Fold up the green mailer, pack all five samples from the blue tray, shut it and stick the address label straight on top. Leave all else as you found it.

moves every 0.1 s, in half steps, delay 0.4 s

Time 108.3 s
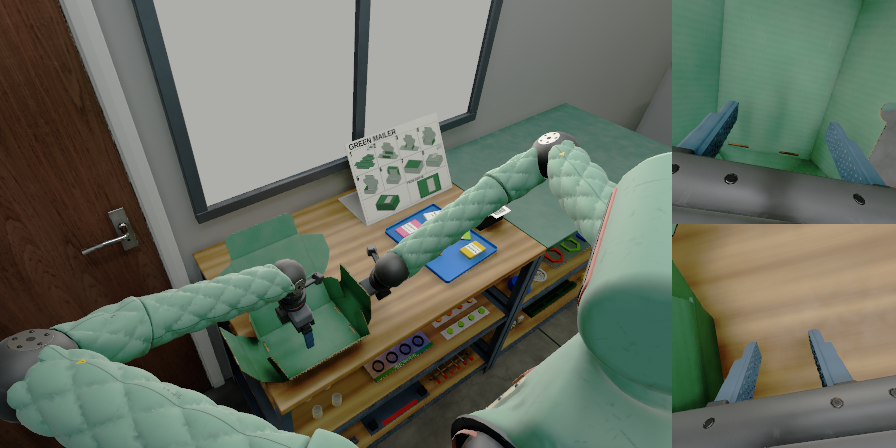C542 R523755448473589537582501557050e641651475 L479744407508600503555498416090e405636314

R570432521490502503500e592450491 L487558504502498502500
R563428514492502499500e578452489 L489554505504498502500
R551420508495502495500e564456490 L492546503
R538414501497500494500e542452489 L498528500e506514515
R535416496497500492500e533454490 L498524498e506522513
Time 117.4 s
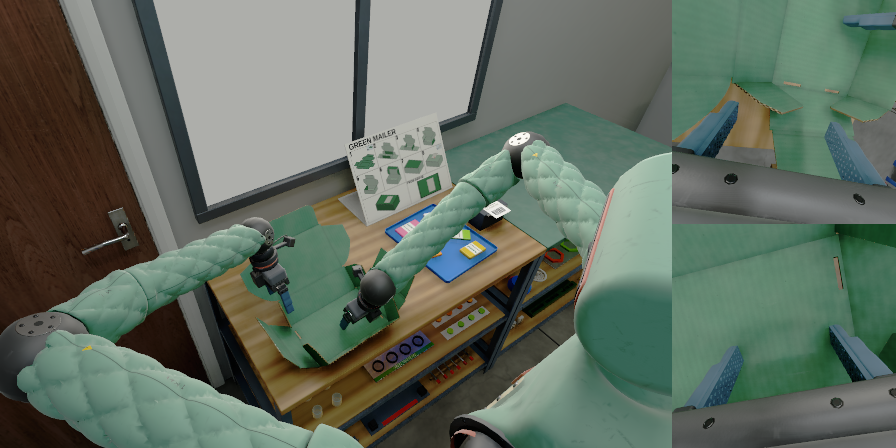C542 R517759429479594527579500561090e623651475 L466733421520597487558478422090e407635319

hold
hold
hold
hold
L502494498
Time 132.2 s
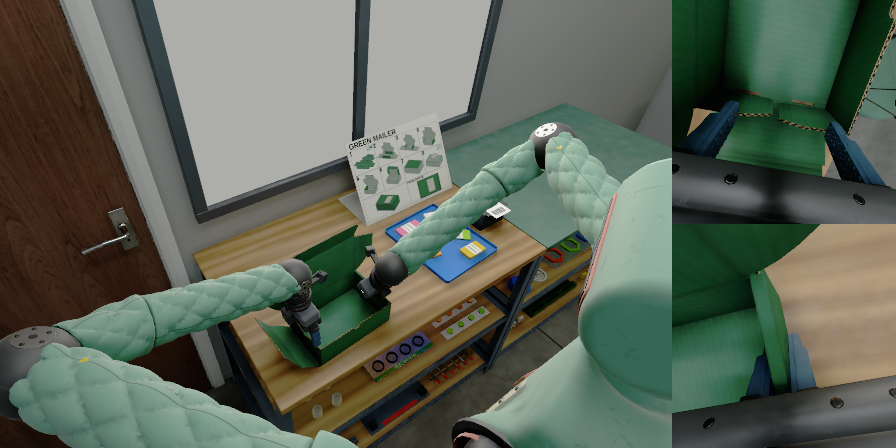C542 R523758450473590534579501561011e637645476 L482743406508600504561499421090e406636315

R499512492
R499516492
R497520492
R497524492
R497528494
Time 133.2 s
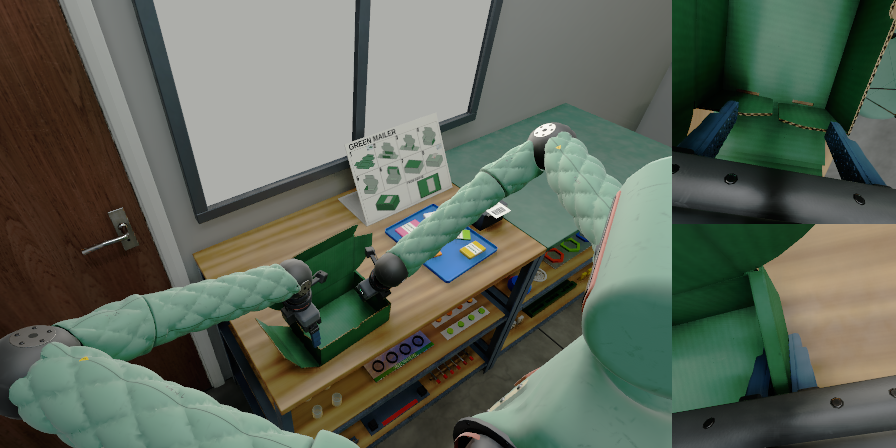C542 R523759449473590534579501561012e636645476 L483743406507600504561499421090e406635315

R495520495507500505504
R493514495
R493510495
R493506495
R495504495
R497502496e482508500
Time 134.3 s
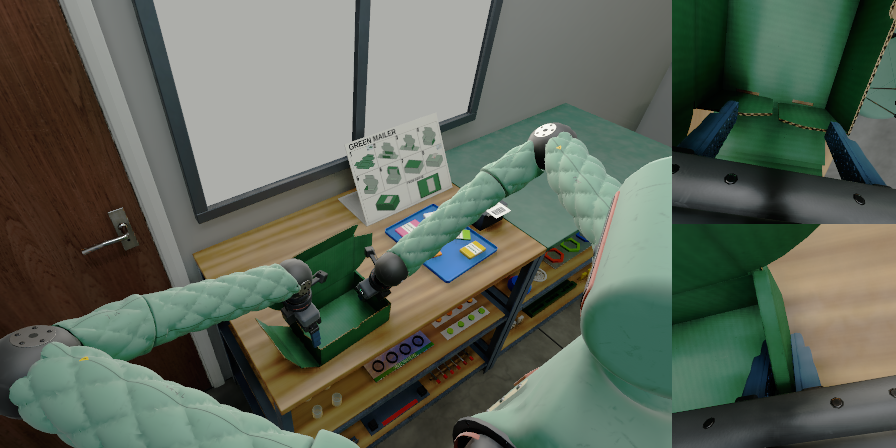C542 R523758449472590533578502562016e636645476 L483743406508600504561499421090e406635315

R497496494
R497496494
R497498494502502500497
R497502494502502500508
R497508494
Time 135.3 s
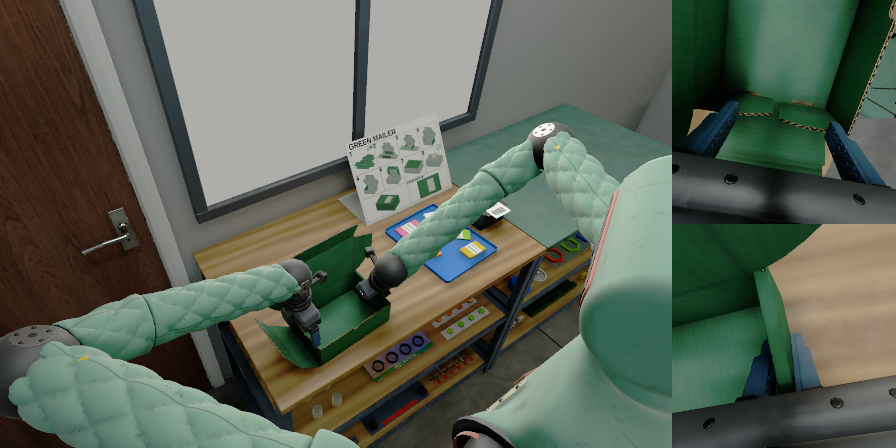C542 R523758449472589535579500561016e636645476 L482743406507600504561499421090e406635315

R497528494
R497528496
Re482520500
R495528493506500503503
hold
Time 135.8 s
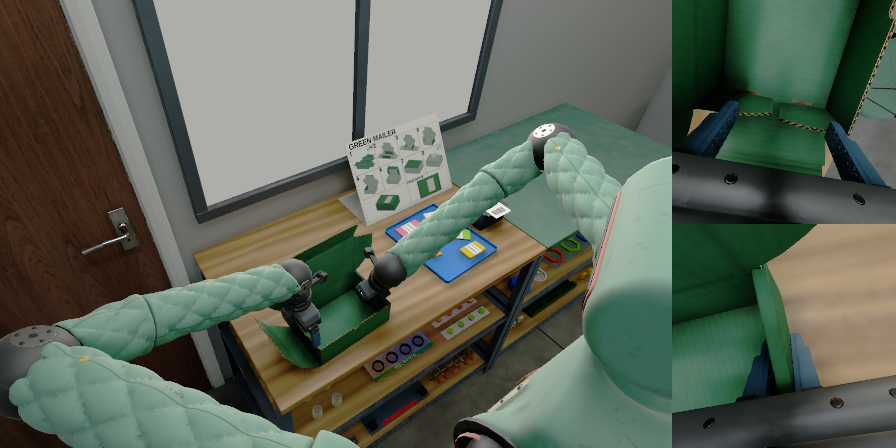C542 R523759449473590534579501561014e636645476 L482743406507600504561499421090e406635315

R495528493
hold
hold
R496524498508504503506 L500510498504500502500
R496526498 L500512498506500503500
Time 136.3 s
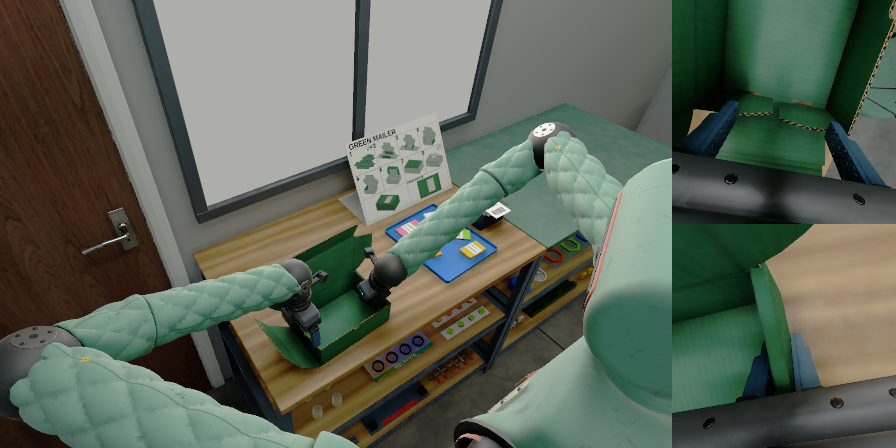C542 R523759449473591533579501562016e635645476 L483743406507600504561499421090e406635315

R494526497
R494528497
R492528497
R492528497512504503500
R492530497
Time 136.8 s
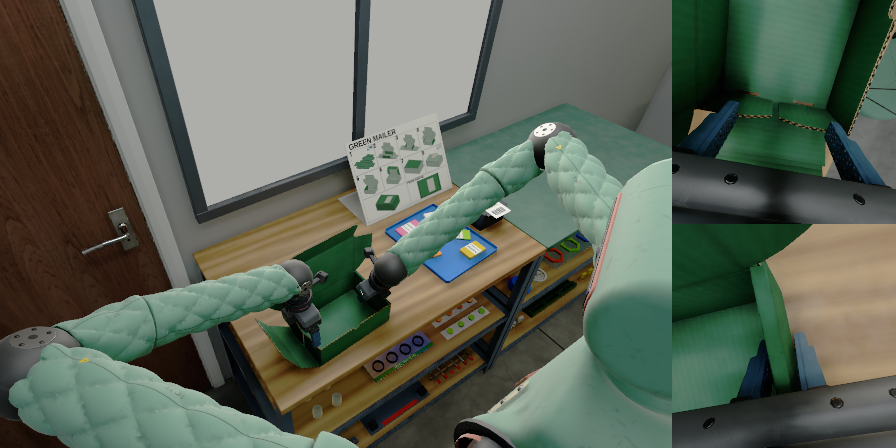C542 R523759448473591531579502562022e636645476 L483743406507600505560500420090e406635315

hold
R492532497512504501500
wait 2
R494522501514504502486
R496512503
R497506506
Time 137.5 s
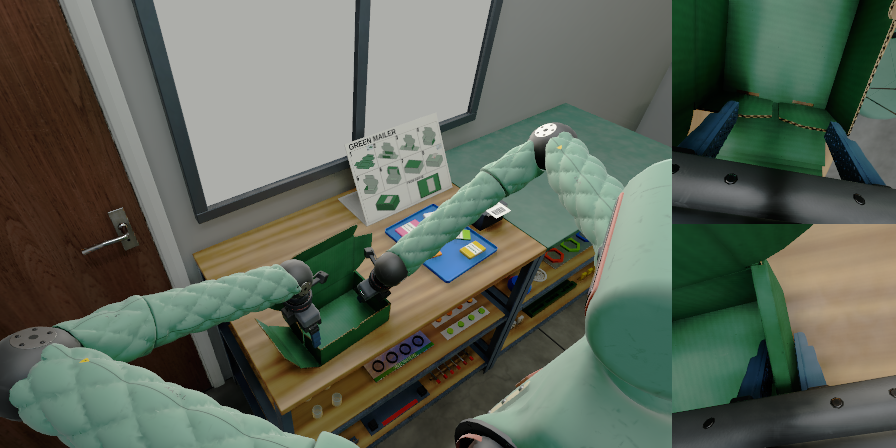C542 R523759448472591530578503563022e636645476 L483743406507600505560500420090e406636315

R496500503 L498512498
R498496504
R500494504e494506499
R500496502507502505500 L500512496502500502500
R502498502505502505497
hold
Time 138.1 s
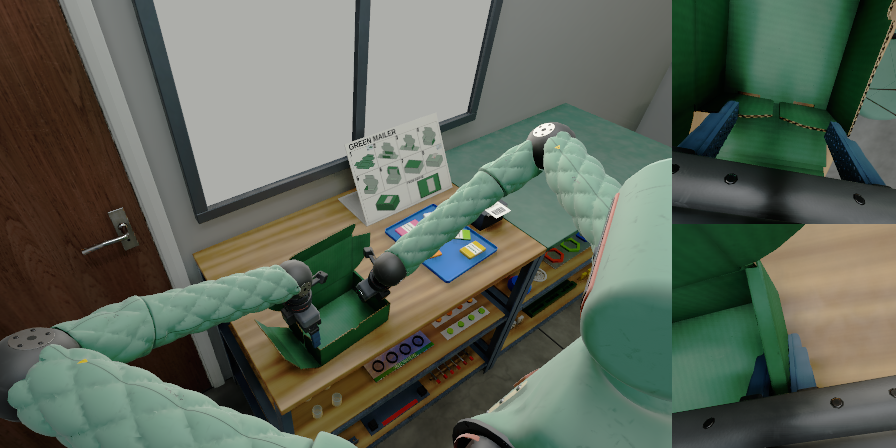C542 R523759449474591532578501562010e636645476 L482743406507600505561500421090e406636314

R502500502506502503500
R502504500
R502510500
R502516502
R502524502
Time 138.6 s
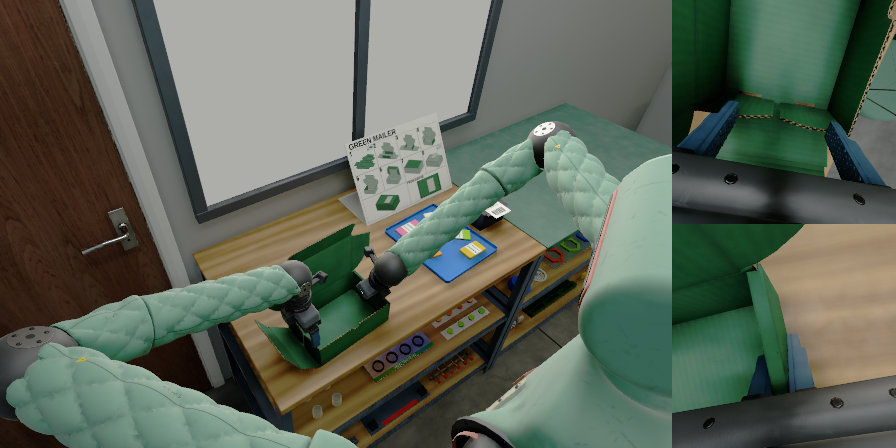C542 R523758449472590533578501562009e636644476 L482743406507600506561501421090e406635314

R502528502
R504534502
R504536502
R504536502504502502505
hold
R502536502
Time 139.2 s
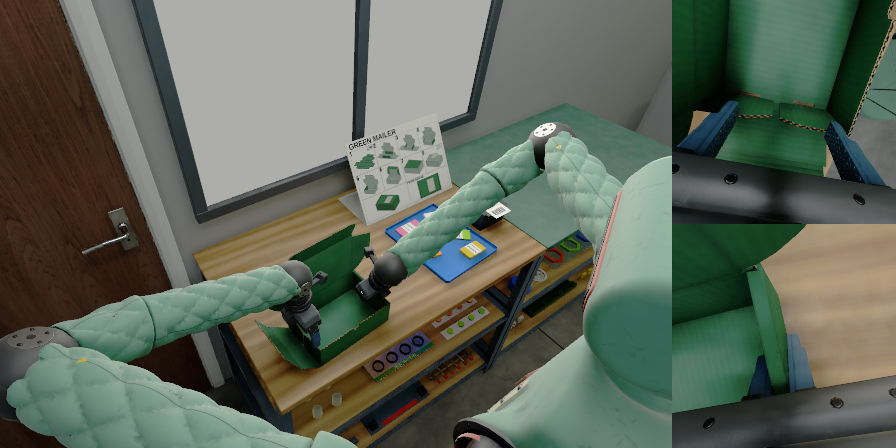C542 R523759449473590534578501562010e636645476 L482742406507600506561500421090e406635315

hold
hold
hold
hold
hold
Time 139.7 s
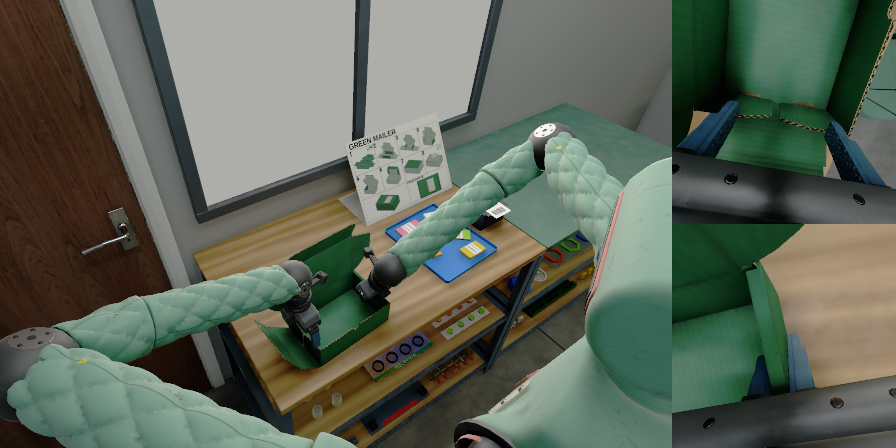C542 R523759449473590533578500562010e636645476 L482743406507600505561500421090e406635315

R502534502
hold
hold
R502534502507502505527
hold
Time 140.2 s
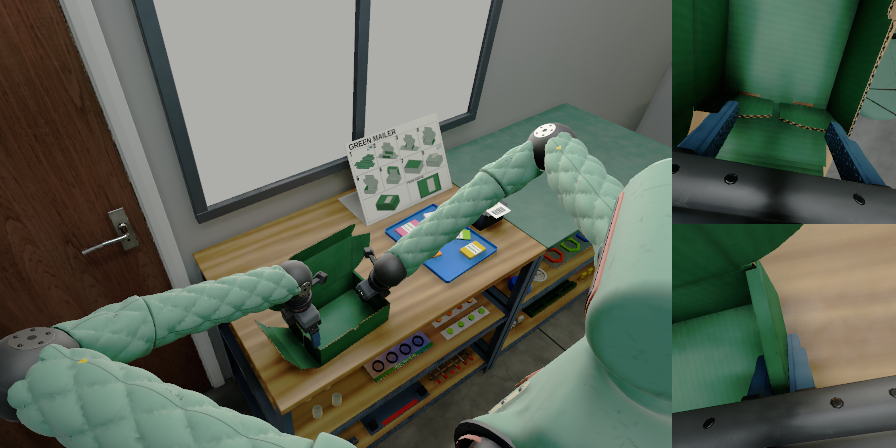C542 R523759449473591533578500562009e636645476 L482743406507600505561500421090e406635315

hold
hold
hold
L500512500
hold
hold
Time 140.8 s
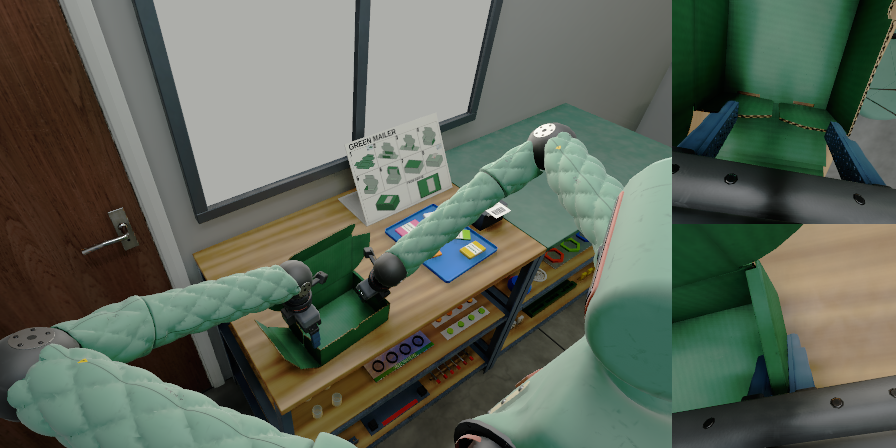C542 R523759449473591533578500562009e636645476 L482743406507600505561500421090e406635315

R501528504512502503500e484522500
R501524506516502498500
R503520508521502493500
R507518509524502489500
R505518509521502491500
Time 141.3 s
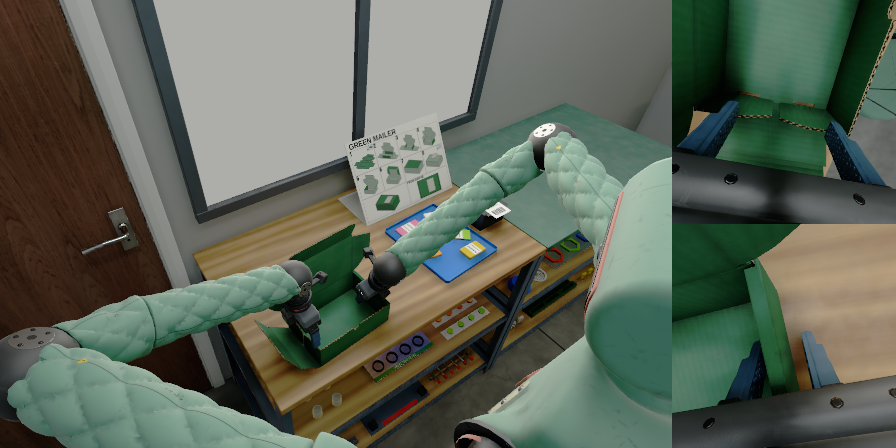C542 R523759449474591532578501562036e636645476 L482743406507600505561500421090e406635315

R503520504515502496500
R500498496508502503500e490504501 L500486498
R502458484497504510500 L500438496e496470485
R506414468486504512500 L495396489502494502500e495446475
R512384453479502506500 L489382476500484500500e493442461
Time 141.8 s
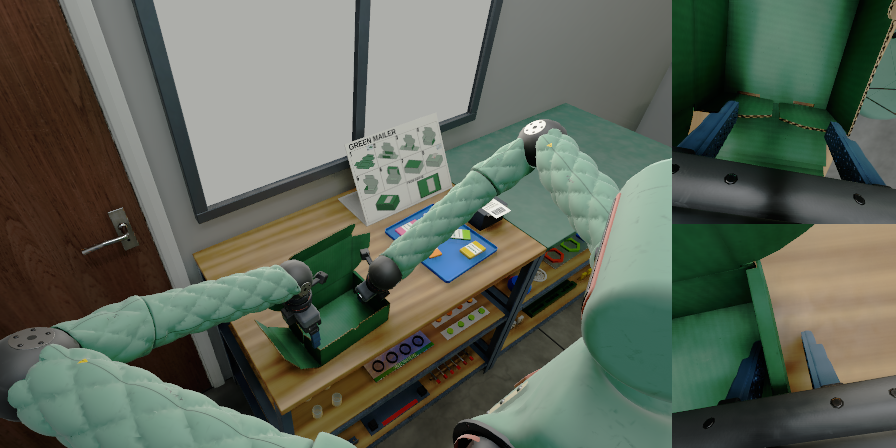C542 R525759450483590540577487562036e630643476 L482743406507600505561500420090e406635315

R492406437476502495500 L472408462498470498500
R442448426473500487500 L447448457498452498500
R422508442476500483500 L429482455497442496500
R435566472480500485500e406542497 L427496453495440493500e487506424
R466594498487500490500e438556496 L436500450495442495500e491506428
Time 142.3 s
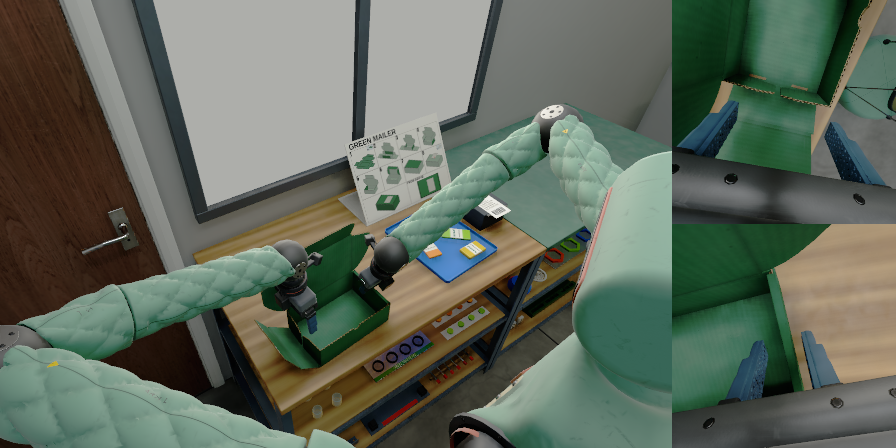C542 R525741443479594528579499561036e637633476 L480722403506600506568501426090e404625307

R493590505494500497500e464560498 L444498449494442497500e491510426
R506570503498500500500 L446498447497440496500e493512423
R506542499 L446500449497440496500
R502526498 L445508453497440494500
R500520500 L450518462499442492500
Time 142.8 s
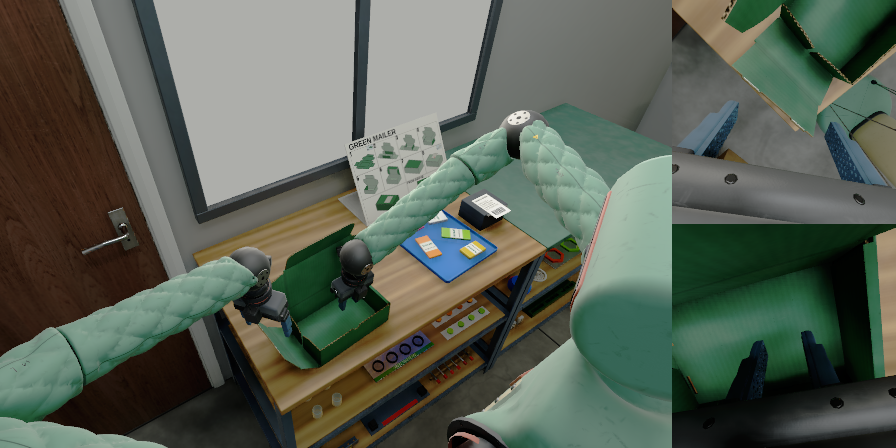C542 R511752434491599512579500561036e618636475 L462718390507600506596495472090e400624284

R500514500 L459532475505442493500
L473548491509442491500e500530466
L495562507512448487500e499534492
L523570527516462484500e498540520
L531554530514476488500
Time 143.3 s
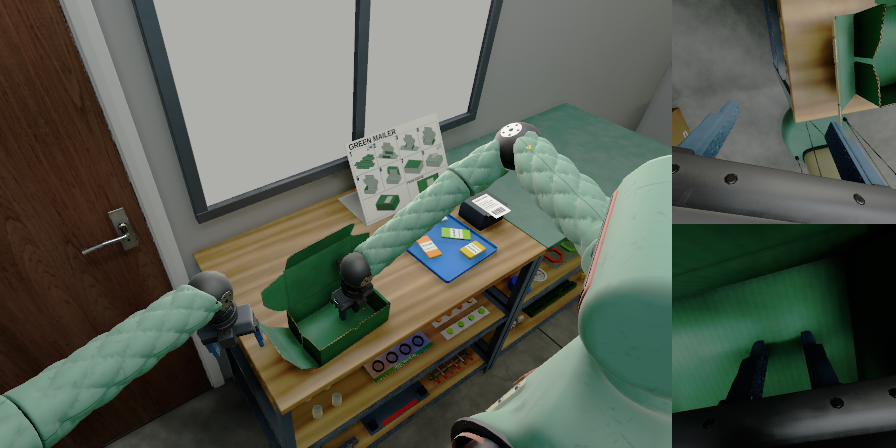C542 R511761434491599511579500561036e615644475 L448720377509599509595488528090e399628261

L518524514507490495500
R502508500
hold
hold
R502512500 L526496519502500500472
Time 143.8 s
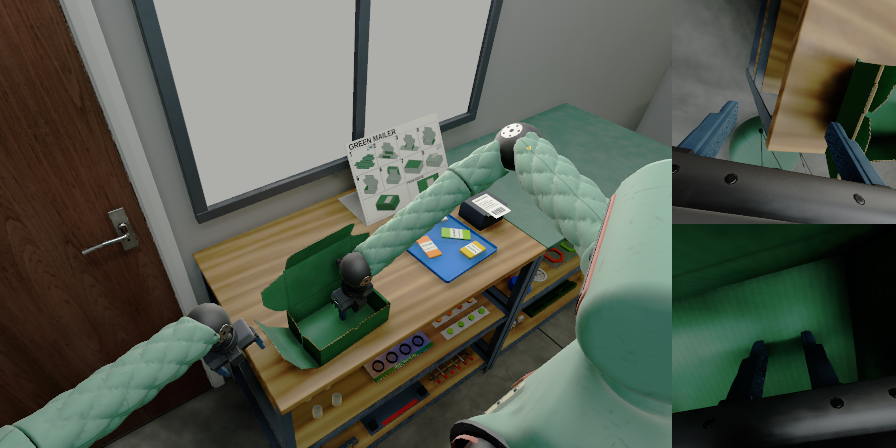C542 R511761434491599511579500561036e616645475 L449736381515596524576474559090e399637258

L548494536502498498500
R504514500 L558490539
L556484537e498496566
L550478534e499490560
L548476536e500490563
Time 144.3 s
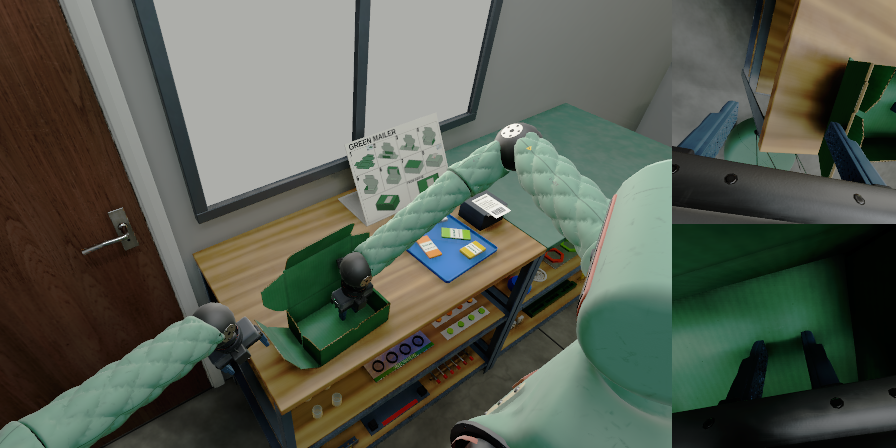C542 R511761434491599511579500561036e616645475 L453736384515596525576472559090e399637260

L548482536498500502500e505492575
L552488539495500505500e504492581
L556494539495500507500e512494596
L556498539493498509500
L552508535490498513500
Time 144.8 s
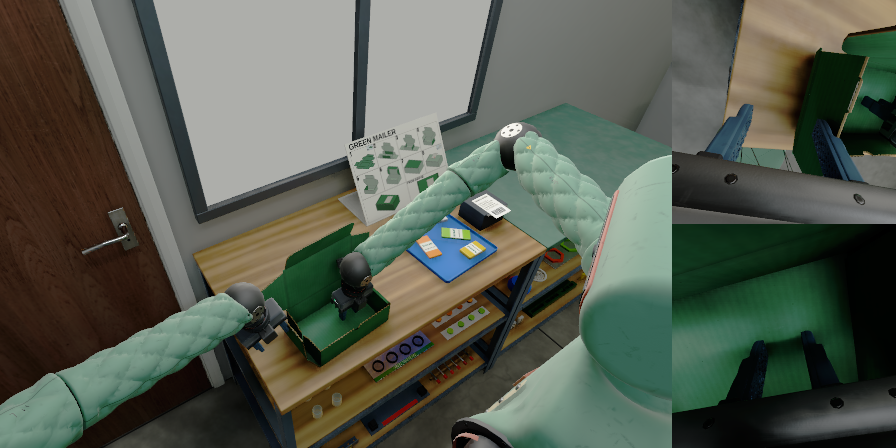C542 R511761434491599511579500561036e615644475 L466731394515595525576472559062e399636276

L548516532488500515500
L537528529488500517500
L523538527490498517500e529510592
L505542523500498520500e524512569
L492542519511498524500e518518549
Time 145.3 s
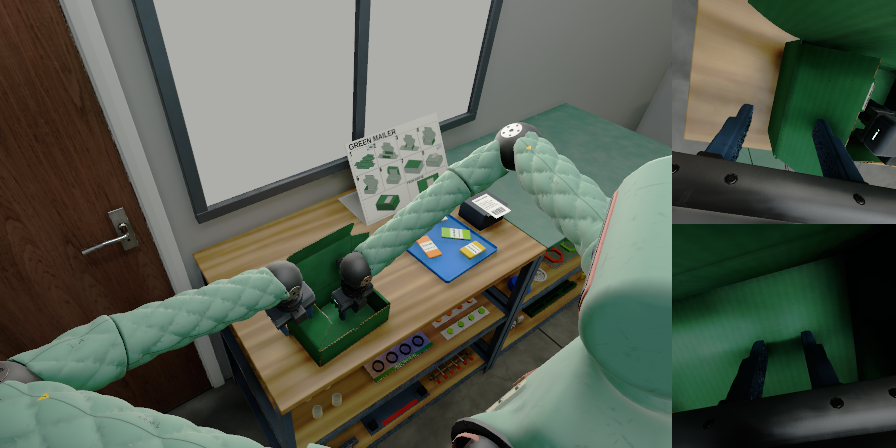C542 R511761434491599511579500561036e615644475 L480732404506598518577484562062e402633300

L484542514519500526500
L479542509525500527500
L475538505525498523500
L475534503524498519500
L482534500513500512500e503530504
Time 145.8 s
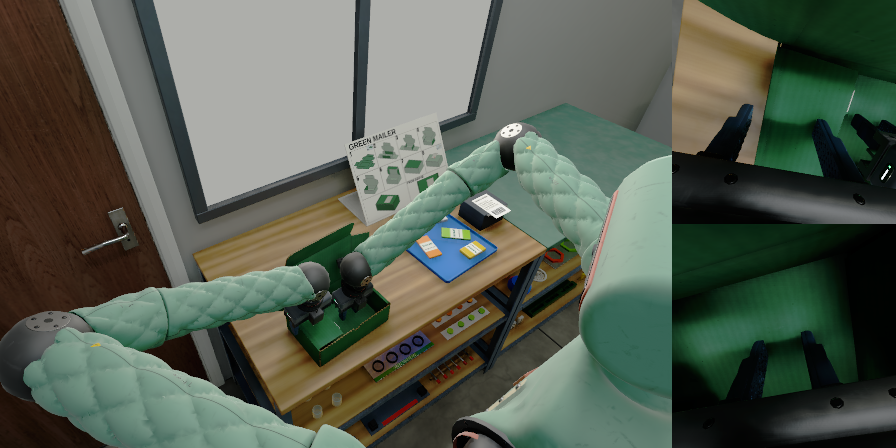C542 R511761434491599511579500561036e615644475 L483743411487598518578498563063e408635321

L490534499505500507500e505522511
L496518500
L498508498
hold
hold
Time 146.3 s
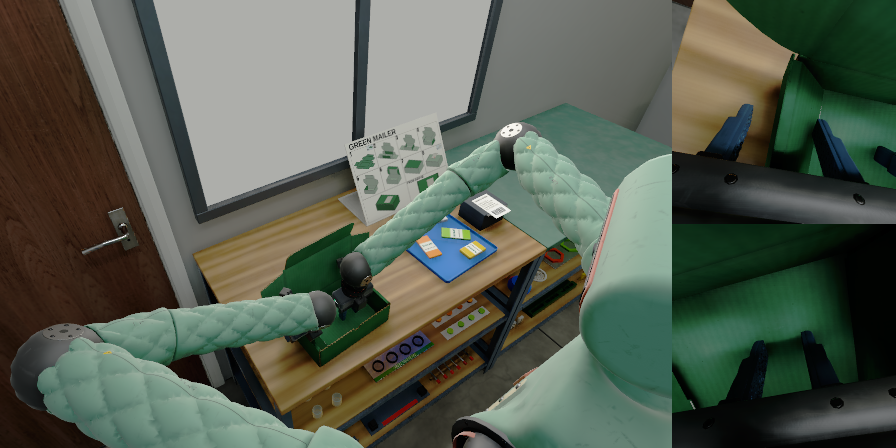C542 R511761434491599511579500561036e615644475 L477753413472590535578500563063e408643322

L498498498500500500460
L498498498500500500460
L498498498500500502460
L498498498498500502467
hold
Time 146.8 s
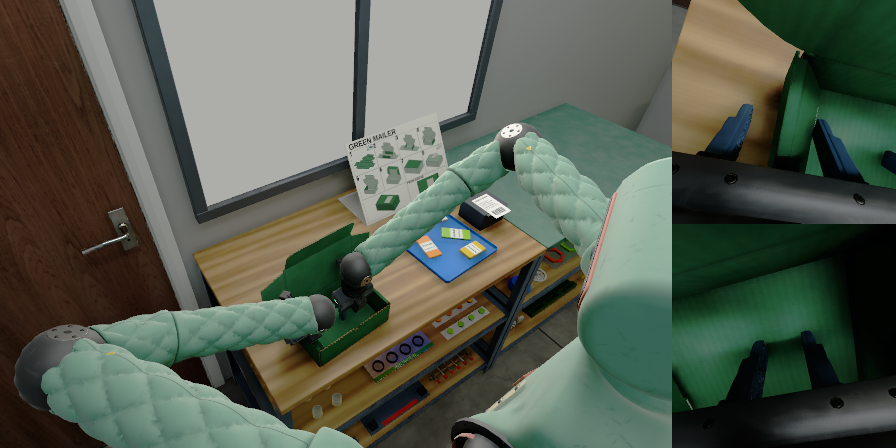C542 R511761434491599511579500561036e615645475 L477755412471589535578500563063e409645322

L498502498
hold
hold
hold
L506506503
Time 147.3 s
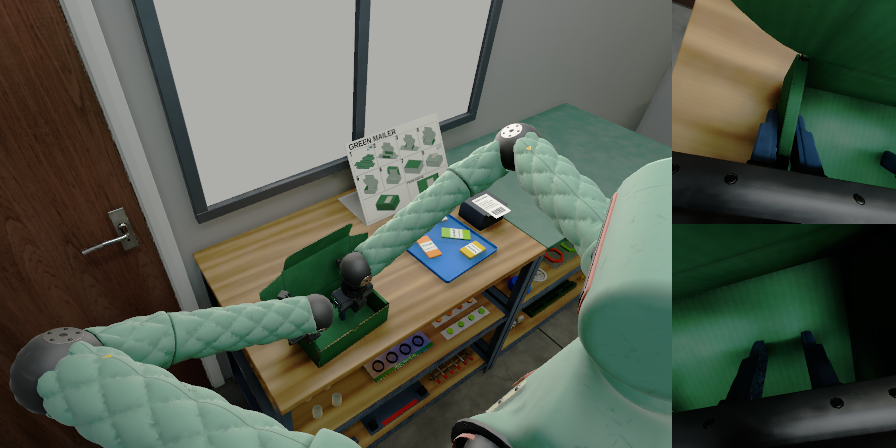C542 R511761434491599511579500561036e615645475 L476754412472589535577500564009e408644321

L506510503
L506516503
L506522501
L506526501500502498497
L506526501
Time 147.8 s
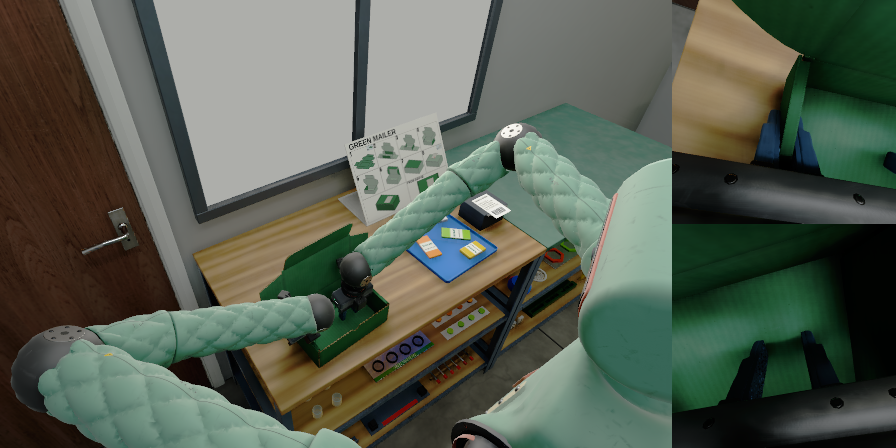C542 R511761434491599511579500561036e615645475 L476755412471589534577501564009e408644321

L506528501500502500505
L506530503
L506530503
L505530505e506518513
L505532505
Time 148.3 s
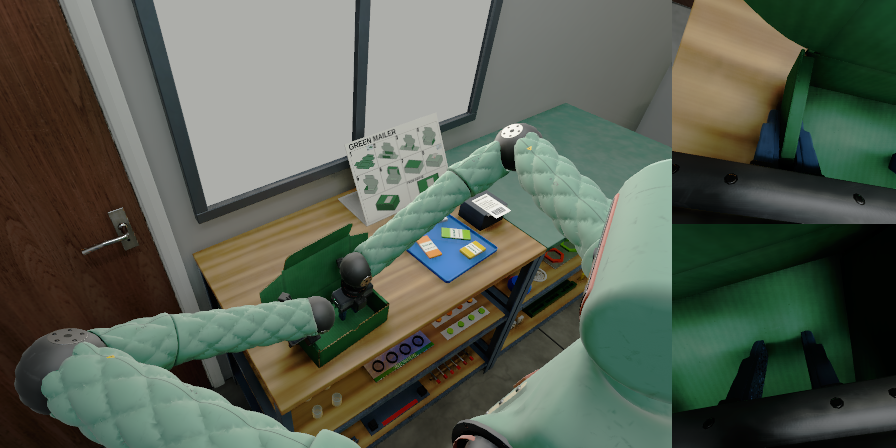C542 R511761434491599511579500561036e615645475 L476757412471589534577501564010e408646322

hold
hold
hold
R504514499500500500532 L500522502506502503531
L496514500
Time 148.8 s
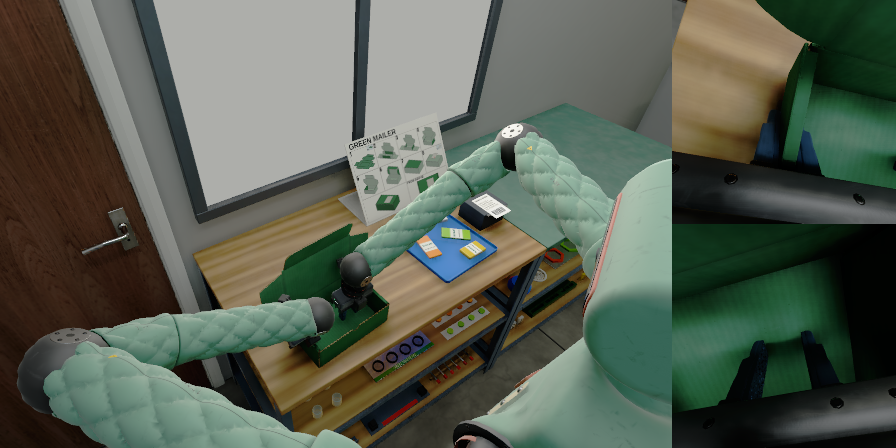C542 R511761434491599511579500561036e615645475 L476758411472590533577501564010e409646322

L496508500
R504508499 L498498500504502502500
R506480501e502488500 L503468492e497480496
R508442499e514464502 L508432483500502498500e494456487
R512402497e508474499 L518396470493504493500e489434472
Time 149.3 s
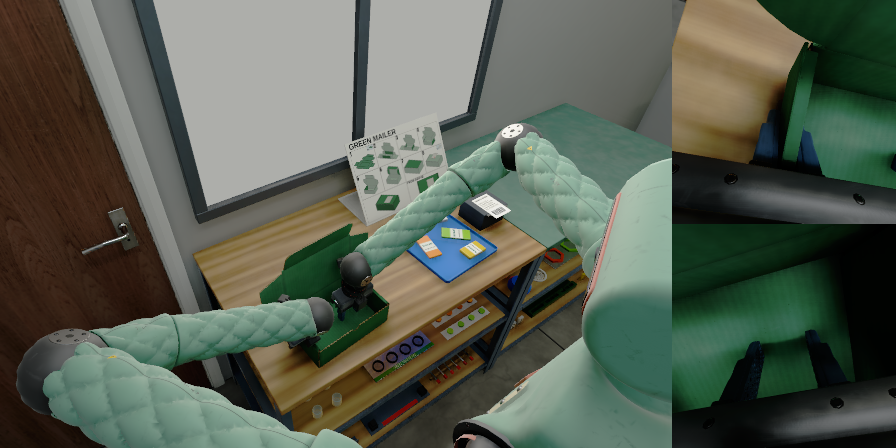C542 R511761434491599511579501561053e615645475 L476758411472590533577501564022e409647322

R520384500e534438502 L519382458487510488500e485422456
R538388517500502502500e548424500 L503390462490530485500
R552406535498504500500e574442501 L477412471496550483500
R570444551498506498500e591476499 L462432477498560484500
R581476562498506498500e597494496 L460440481502560484500
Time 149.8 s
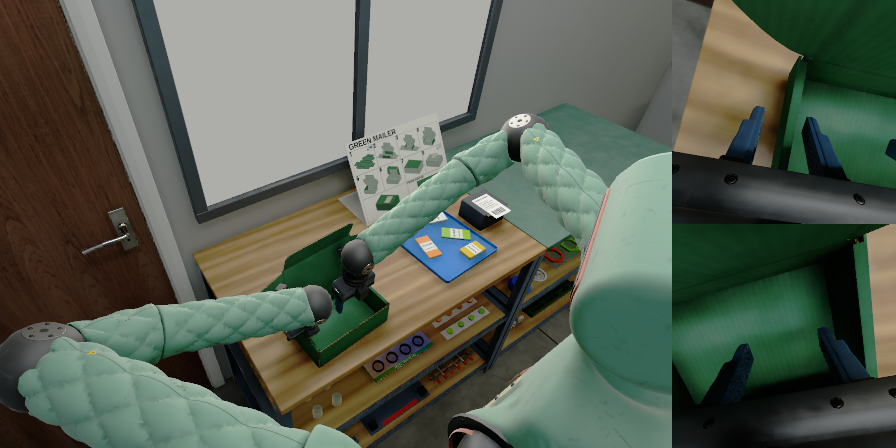C542 R513747434492599511579500561068e619639475 L477743407476592530579500562040e407637317

R587494567498506500500e600504492 L462448485506558487500
R588496571500508500500e598502490 L463450489509558489500
R586500571500508498500e588506487 L466458496513556492500e494508437
R584502575500510498500e585510484 L464464502517558494500e493534441
R579508576498510500500e577514483 L465472506521558496500e495558455
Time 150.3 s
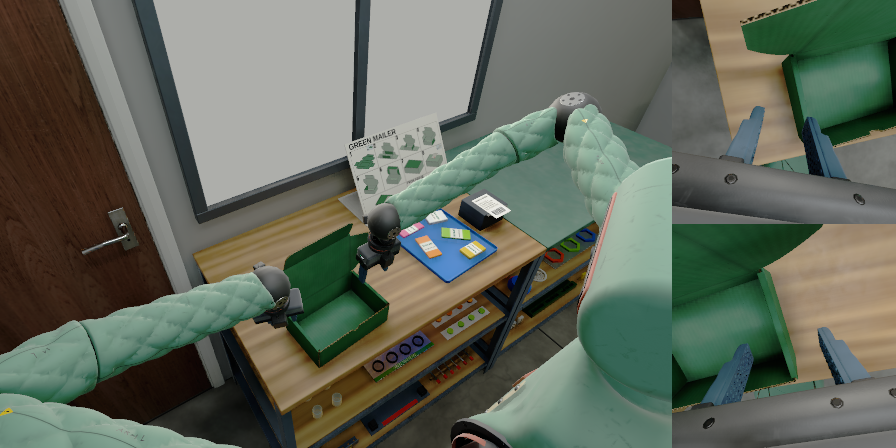C542 R530730447492599510582501558068e642625475 L470721400505594533598489517040e401620289

R578510584498510500500e571512480 L464472512527556497500e494556463
R576512590500510498500e561514481 L466476514529556495500e495548475
R573512596500510498500e548514484 L468478516531558496500e497544490
R569516597500510498500e540514487 L470486529529550497500
R563522594500510500500e525516491 L472498545524538499500
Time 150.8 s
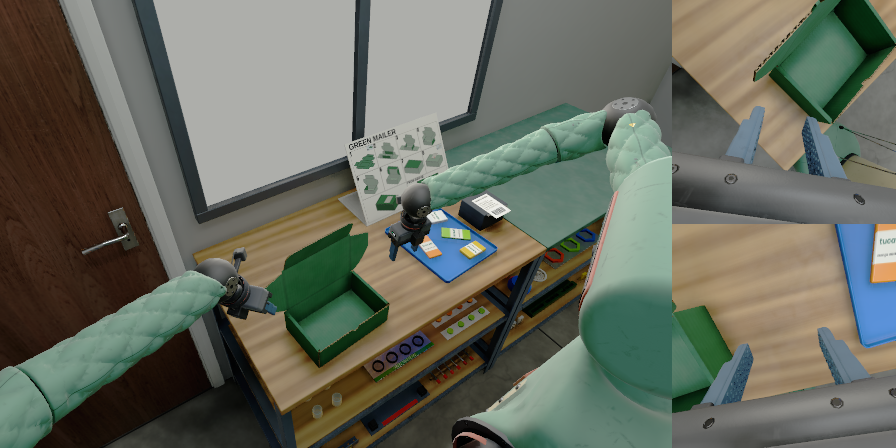C542 R553731468493599510586501551068e671626470 L459711400530588537591485462040e399624268

R563530592500510500500e517518494 L481504540516526500500
R561534582500508498500e508518497 L494502517
R544524554500506498500
R520506519
hold
